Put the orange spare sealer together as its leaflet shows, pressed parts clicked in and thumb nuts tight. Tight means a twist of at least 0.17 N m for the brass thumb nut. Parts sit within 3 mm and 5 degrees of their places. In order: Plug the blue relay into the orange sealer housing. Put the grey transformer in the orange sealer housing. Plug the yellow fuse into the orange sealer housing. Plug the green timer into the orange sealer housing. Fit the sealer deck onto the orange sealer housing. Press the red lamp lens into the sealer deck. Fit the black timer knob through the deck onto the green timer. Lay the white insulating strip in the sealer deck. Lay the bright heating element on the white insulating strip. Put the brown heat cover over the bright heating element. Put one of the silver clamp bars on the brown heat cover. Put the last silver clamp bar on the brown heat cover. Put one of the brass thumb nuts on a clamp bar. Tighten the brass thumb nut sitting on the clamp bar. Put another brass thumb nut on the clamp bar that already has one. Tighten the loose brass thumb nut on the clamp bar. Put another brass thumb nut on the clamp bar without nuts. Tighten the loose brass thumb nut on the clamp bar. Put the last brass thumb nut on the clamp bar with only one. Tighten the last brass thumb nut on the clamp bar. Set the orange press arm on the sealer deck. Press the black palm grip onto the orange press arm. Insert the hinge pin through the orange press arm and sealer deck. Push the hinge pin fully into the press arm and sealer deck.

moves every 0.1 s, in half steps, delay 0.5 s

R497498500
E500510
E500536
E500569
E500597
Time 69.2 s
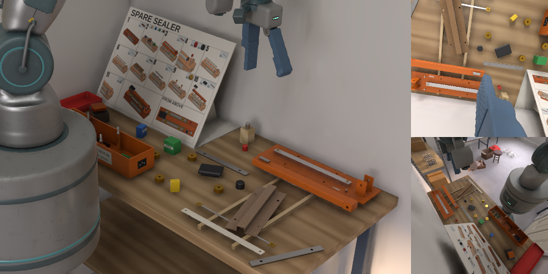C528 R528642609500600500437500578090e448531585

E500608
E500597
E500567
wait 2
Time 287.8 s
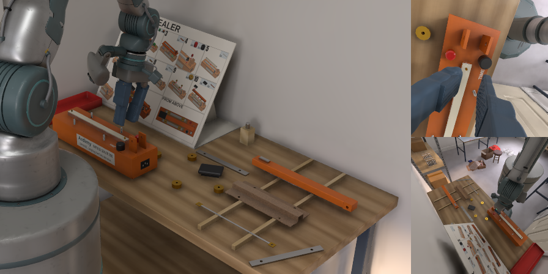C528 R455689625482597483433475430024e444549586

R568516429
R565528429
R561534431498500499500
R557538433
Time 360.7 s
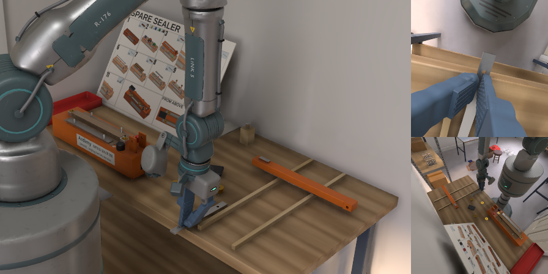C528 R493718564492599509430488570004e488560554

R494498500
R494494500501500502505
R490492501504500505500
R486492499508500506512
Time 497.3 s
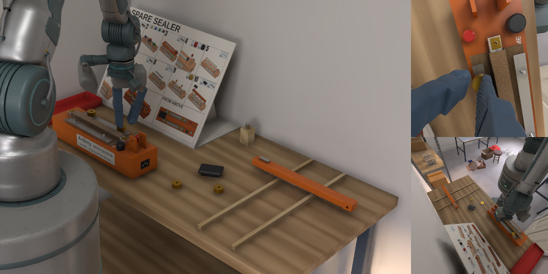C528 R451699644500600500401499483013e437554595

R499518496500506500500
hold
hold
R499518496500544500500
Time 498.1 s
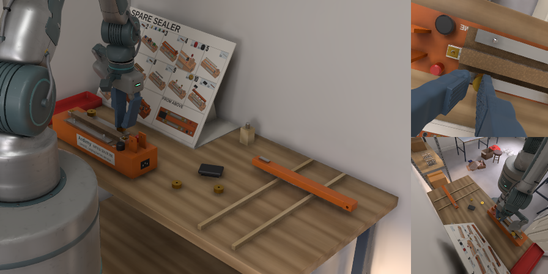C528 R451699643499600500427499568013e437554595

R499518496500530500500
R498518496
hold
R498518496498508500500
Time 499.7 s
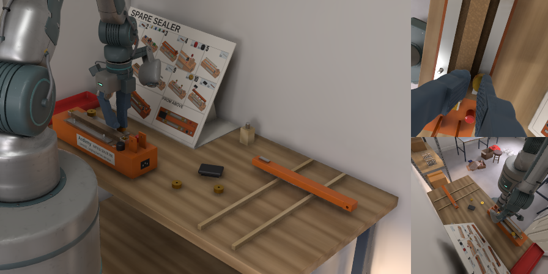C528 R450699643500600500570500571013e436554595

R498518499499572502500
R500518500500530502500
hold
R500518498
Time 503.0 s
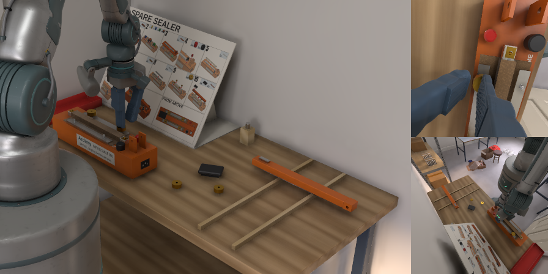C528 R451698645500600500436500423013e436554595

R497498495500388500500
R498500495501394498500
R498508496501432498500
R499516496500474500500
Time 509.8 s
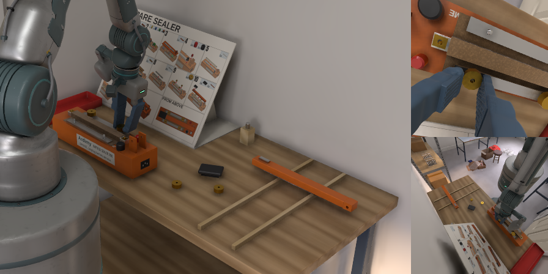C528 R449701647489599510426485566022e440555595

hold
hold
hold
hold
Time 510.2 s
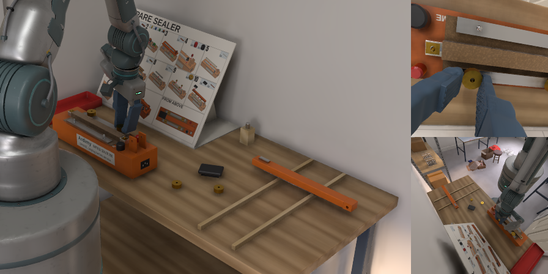C528 R450701648491599512440485579022e440555595

hold
hold
hold
hold
hold
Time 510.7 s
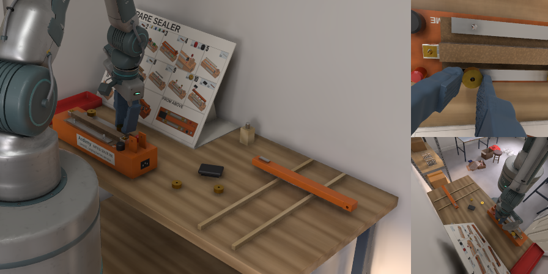C528 R451701648492599512445485582022e440555595

hold
hold
hold
R497498496500502500515
R497498496500502500504
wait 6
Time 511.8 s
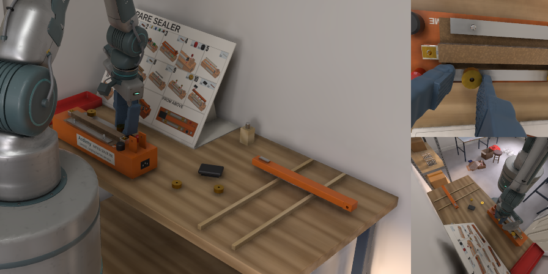C528 R450701648492599512446485583037e440555595

R501486498
R501474498500500500504
R498466499
R498470499
R498480499500500500497
hold
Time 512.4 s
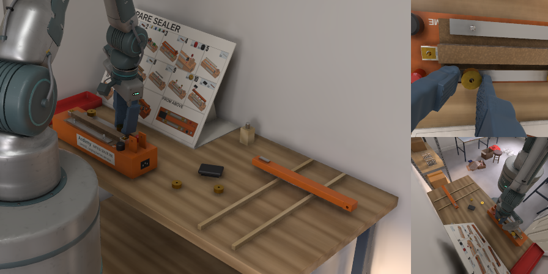C528 R450701648492599512446485583027e440554594

hold
hold
hold
hold
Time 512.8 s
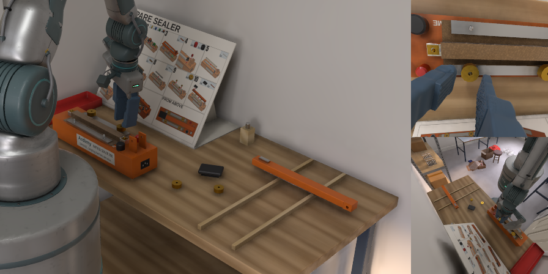C528 R450695648492599512446485583030e438551591

R516490495502508501500
R533484493502516501503
R555476486500524500500
R566474478500528500500
R569482459500528500500
R564498438500524500500
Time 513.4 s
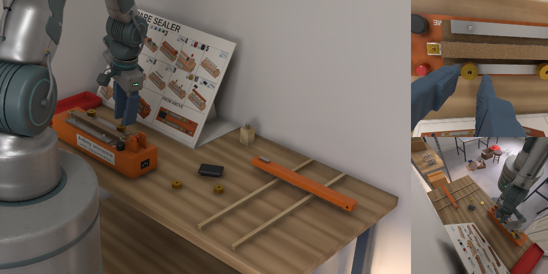C528 R450695648492599512446485583028e438551591

R558508425501520498500
R553510421500518498500
R550512421498518500500
R551516422498516500500
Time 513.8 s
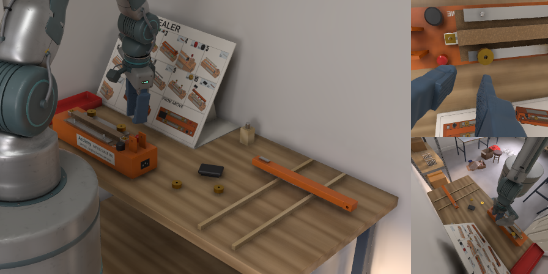C528 R462691645494599514462484591031e444548586

R548520424498516500500
R541526430498514498500
R529536445500510498500
R517544459
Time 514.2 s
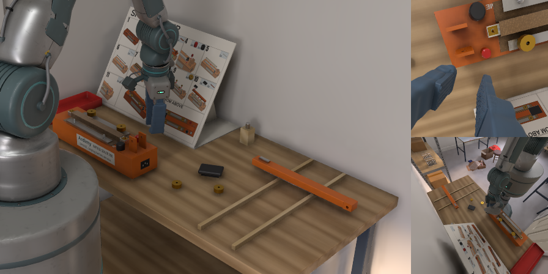C528 R474693630496599515475484596031e452547579

R510546470
R505546478
R501544482
R499542484
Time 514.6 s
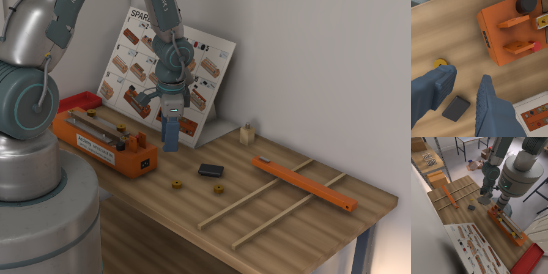C528 R483698616497599515486485598031e460548575

R499534486
R499526488500502500500
hold
R498504496
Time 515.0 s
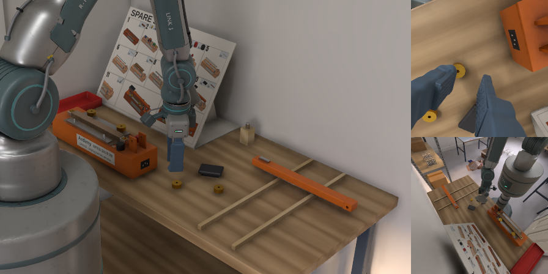C528 R486708611498599515487484598031e466555578

hold
hold
hold
hold
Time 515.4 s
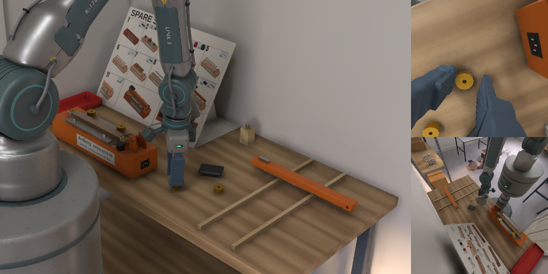C528 R486714608498599515488485598031e470559580

R498502498
R500506498500500500503
R500512496500500500503
R500514494500500500497
R498512494
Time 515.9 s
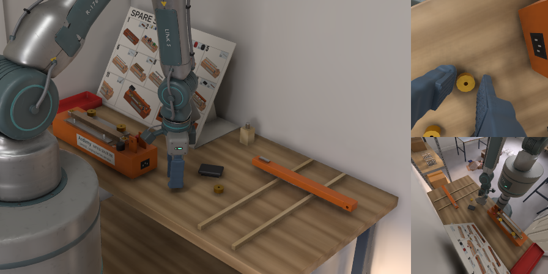C528 R486715608498599515488485598031e470559580

R498508496
hold
hold
hold
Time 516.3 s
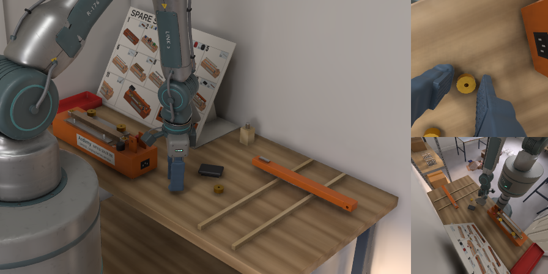C528 R486717608498599515487485598032e471561581

hold
hold
hold
hold
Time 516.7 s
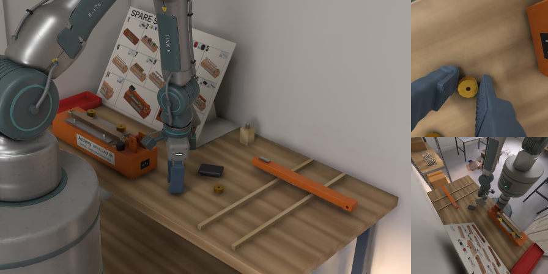C528 R486718608498599515488485598028e472562582

hold
R496500498
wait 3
R498498496500500500496
hold
hold
R498500498
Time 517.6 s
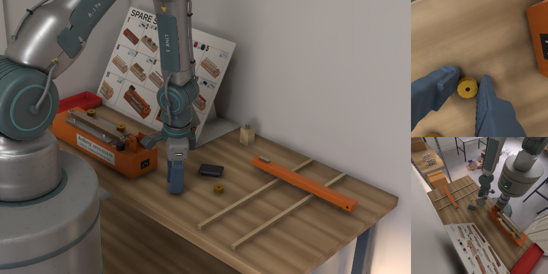C528 R486718608498599515487485598028e471562582

R498500498500500500495
hold
hold
hold
R498498498500500498491
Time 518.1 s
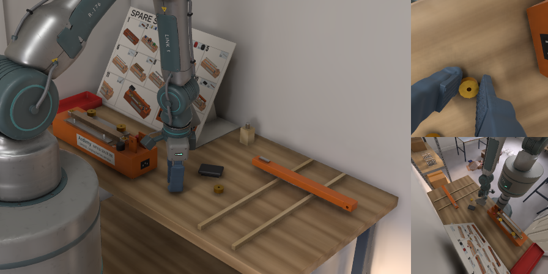C528 R486718608498599515487485598024e472562582

hold
hold
hold
hold
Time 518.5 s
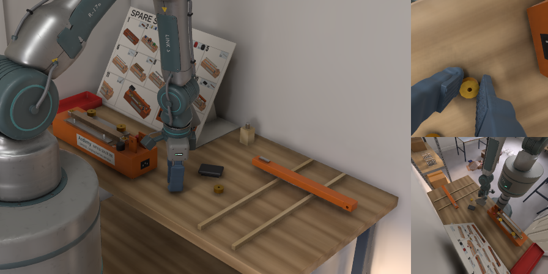C528 R486718608497599515487485598022e472562582

hold
R496480500502496500500
R496456502502490500500
R494430502500486500500
R492416501500482500500
R490408503500480500500
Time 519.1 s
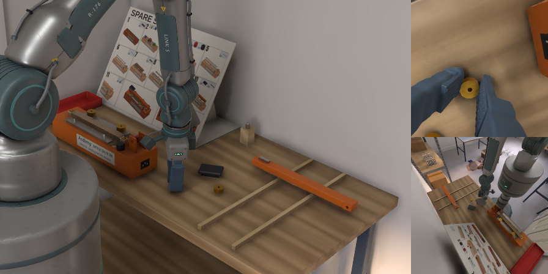C528 R486718608498599515487485598021e471562582

R485412508500478502500
R464430522498476502500
R443452537498474502500
R428474547500472500500
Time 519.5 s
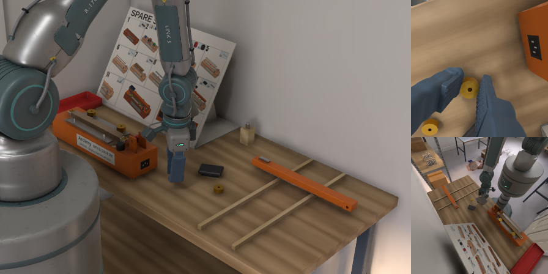C528 R485708609497599515480485597021e465552576

R421486550502472501500
R420490549502474501500
R422490549502474501500
R422490549501474503500
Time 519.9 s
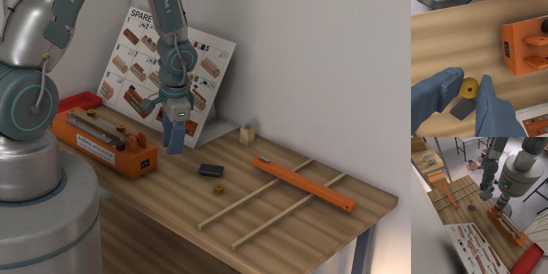C528 R480692612495599514465485592021e454542571

R421490548501474503500
R420492549502476501500
R421494548502478501500
R421498549502482501500
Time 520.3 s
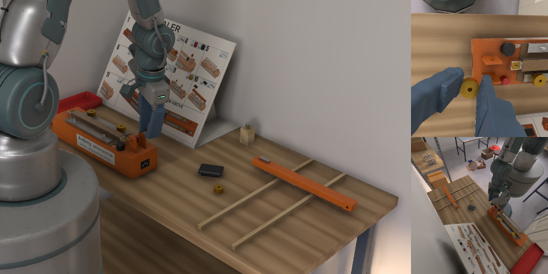C528 R466689621493599513449486585021e447542575

R423502548502488501500
R423508550
R425512551
R425514550
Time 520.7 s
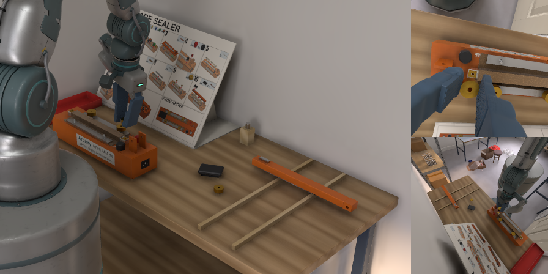C528 R448688633491599511433486573021e436542581

R427514547
R437520540
R451524534
R471524520
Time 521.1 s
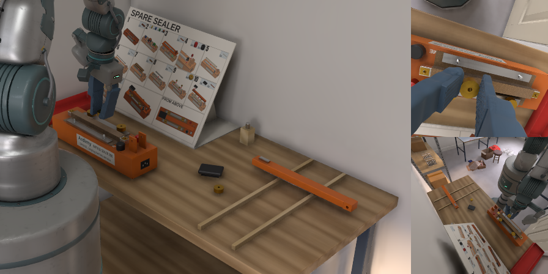C528 R432689644490599510428486568021e427546588

R488516508
R497506500501500501500
hold
R500498497
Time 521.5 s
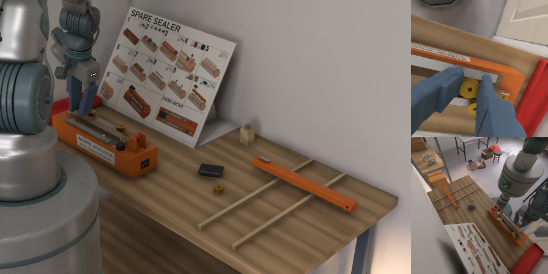C528 R418694653490599510428486568021e420551595

hold
hold
hold
hold
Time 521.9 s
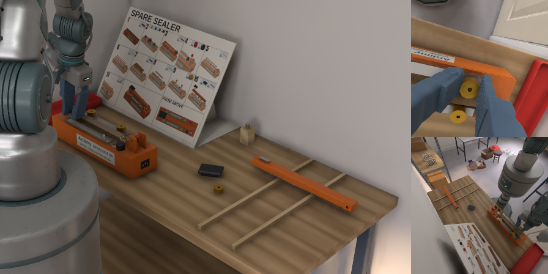C528 R415697655489599511428485568021e419553597

R503496497
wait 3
R500500497
R498502496
R498504496
R498504496
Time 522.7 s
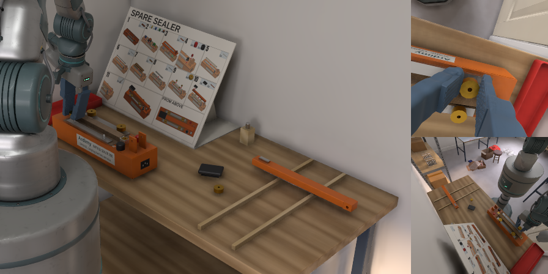C528 R415697655489599510428485568021e419553597

R500506497
R500506497
R500504497
R500504497
hold
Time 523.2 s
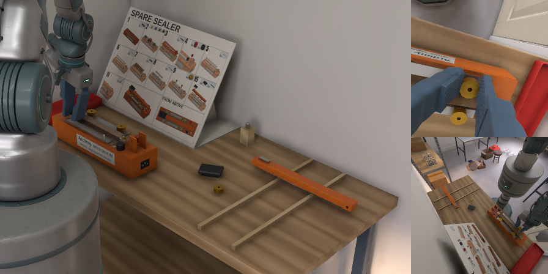C528 R415698655489599510428485568021e419554598

hold
hold
R499498499500500500514
R499498499500500500505
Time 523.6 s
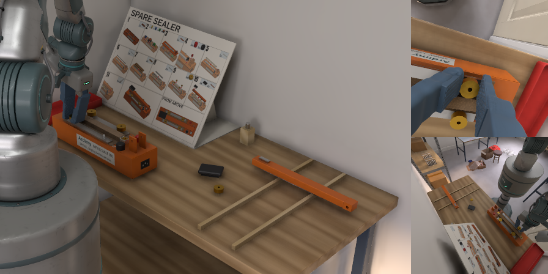C528 R415700655489599510428485568021e419555599

hold
hold
hold
hold
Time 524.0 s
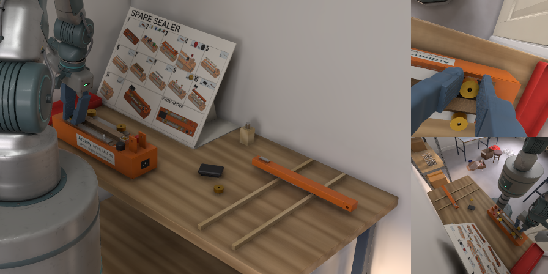C528 R415700655489599511428485568021e420555599

R500492497
R500488497
R500484497
R500482497500500500496
R504482496496500496500
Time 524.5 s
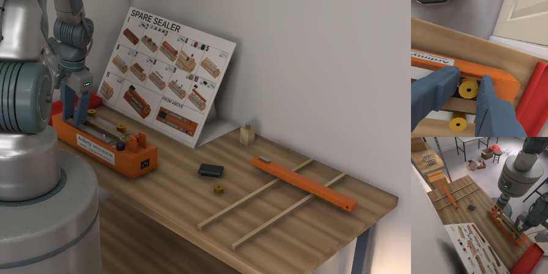C528 R415700655489599510428485568027e419555599

R509488492491500492490
R514494491490500488500
R515498490488500486497
R514498491491500489500
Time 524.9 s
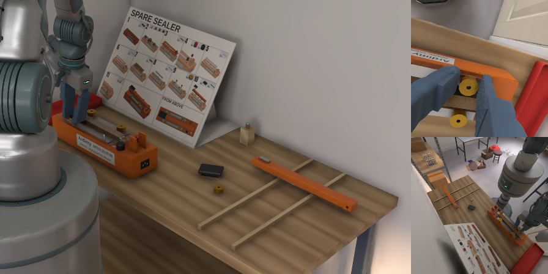C528 R415698655489599511428485568027e419554598

R510498493494500492500
R506510494496500496500
R500520497
R500516497
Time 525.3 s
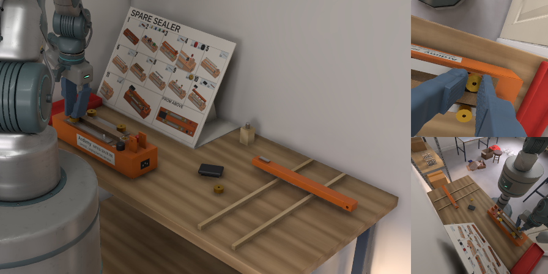C528 R417697654495600505428493569014e419553597

hold
hold
R499516499500540500500
R497516497500582500500
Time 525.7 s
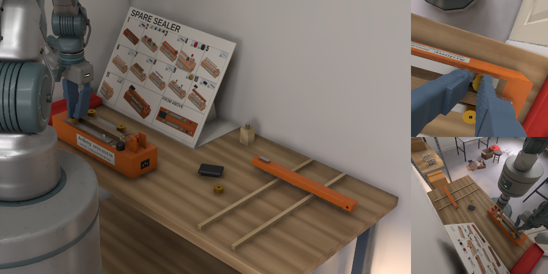C528 R419698653500600500427500569013e418555599

R497516497500602500500
R497516498500602500500
R496516499500602500500
R496516497500604500500
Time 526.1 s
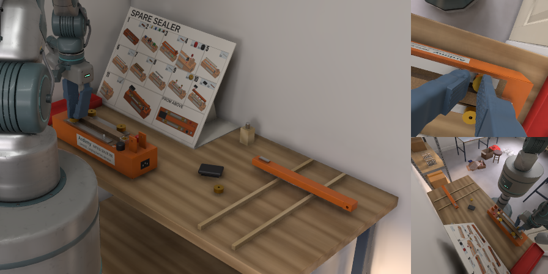C528 R419698653500600500434500575013e418555599

R496516498500604500500
R496516499500602500500
R496516500500602500500
R498516501498602501500
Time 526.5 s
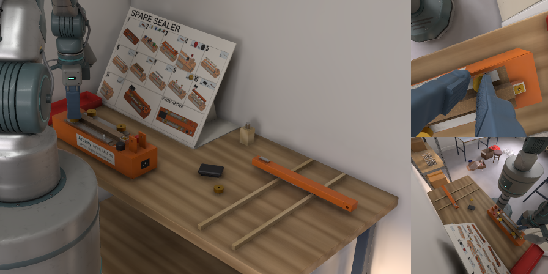C528 R419698653500600500491500600013e417555599

R499516501500604503500
R499516502502596501500
R500516500500562500500
R500516500500526500500
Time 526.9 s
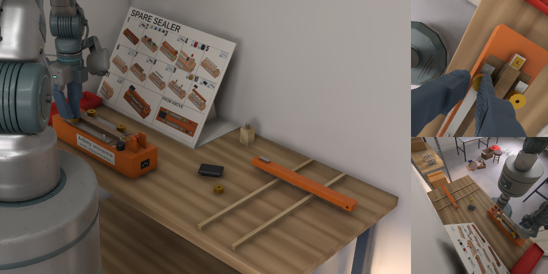C528 R418698653500600501560499580013e417555599

hold
hold
R500504498
R500494498500492502500
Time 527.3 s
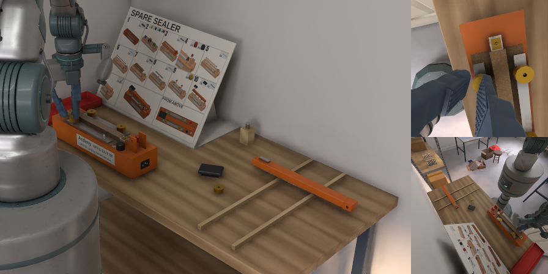C528 R418698654500600501597500524013e417555599

R500492498500454500500
R501492494502412500500
R501494492502390501500
R501496494500386500500
R503498497500386500500
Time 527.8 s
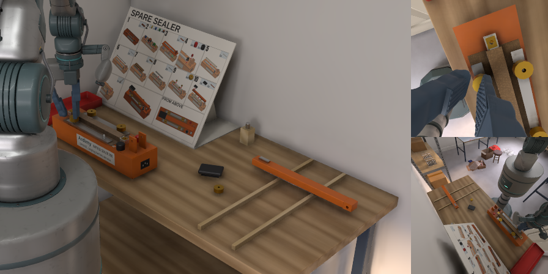C528 R418698654500600500598500519013e417555599

R502498499500386500500
R503496496502386499500
R501496498502386500500
R502496498500386500500
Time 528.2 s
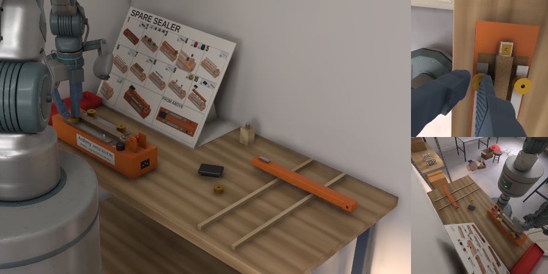C528 R418697653500600500569500572013e417555598

R502498498500386500500
R503498499500386500500
R503498499500386500500
R503498500500386500500
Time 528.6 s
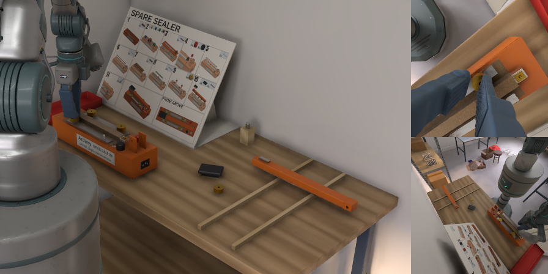C528 R419697653500600500504500600013e417555598

R500498500500386500500
R500498500500386500500
R498498500500386500500
R500498500500386500500
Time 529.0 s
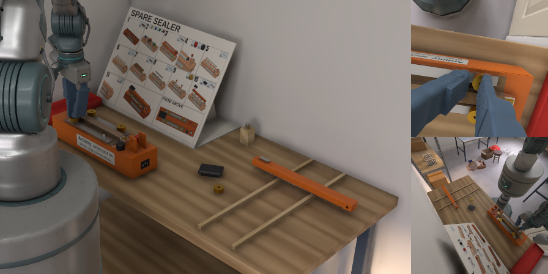C528 R419697653500600500423500564013e417555598

R498498500500386500500
R498498499500386500500
R497498500500386500500
R497498500500386500500
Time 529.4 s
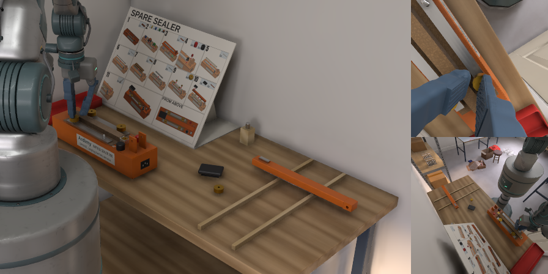C528 R419697654500600500400500497013e417555599

R496498498500386500500
R497498497500386500500
R498496496500386500500
R498496496500386500500
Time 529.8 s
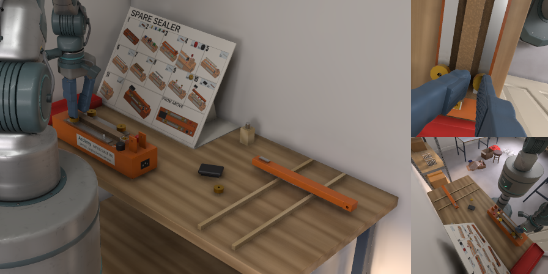C528 R419697655500600500434500425013e417555599

R497498495500386500500
R497498494501386498500
R497500495501394498500
R499508496500432500500
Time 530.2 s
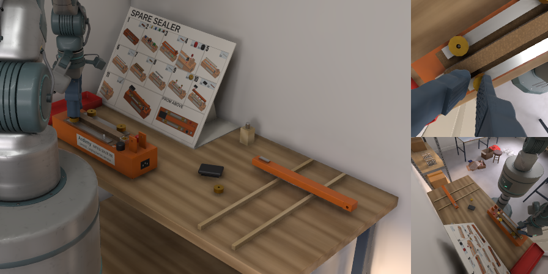C528 R418697655500600500520500402013e417555599

R499516498500480500500
R500514500500542500500
R502516499500588500500
R503516501501612502500
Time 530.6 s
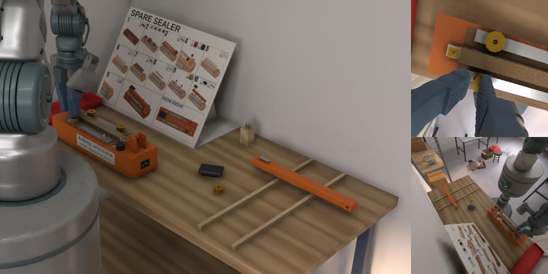C528 R418697654500600500585500447013e417555599

R503516500501616502500
R503516500500618500500
R503516499500618500500
R503516499500618500500
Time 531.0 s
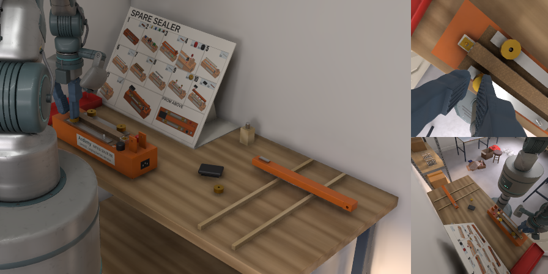C528 R418698654500600500590500456013e417556600

R504516496502616500500
R504516498500616500500
R503516497501618502500
R504516495501618502500
